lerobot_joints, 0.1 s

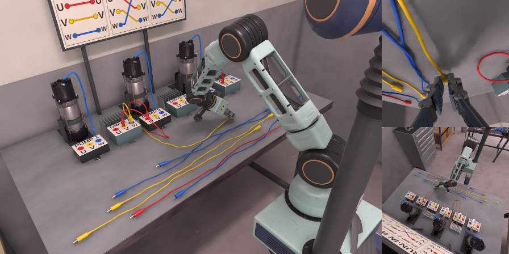R joints -16 37 -18 106 -53 48 -52, 529 -190 43, 7 -73 -68, 100 8 2, 11. Torso joints 243. Base. Camera -204 596 715, 65 -51 -56, -63 -77 -4
{"j1.pos": -15.7, "j2.pos": 37.4, "j3.pos": -17.7, "j4.pos": 106.4, "j5.pos": -53.2, "j6.pos": 48.3, "j7.pos": -51.6, "grip.pos": 8, "t1.pos": 243.4, "forward.pos": 0.0, "left.pos": 0.0, "turn_left.pos": 0.0}

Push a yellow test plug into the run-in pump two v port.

{"j1.pos": -14.9, "j2.pos": 30.8, "j3.pos": -14.8, "j4.pos": 103.8, "j5.pos": -44.7, "j6.pos": 53.1, "j7.pos": -53.9, "grip.pos": 0, "t1.pos": 243.5, "forward.pos": -0.1, "left.pos": 0.2, "turn_left.pos": 0.0}
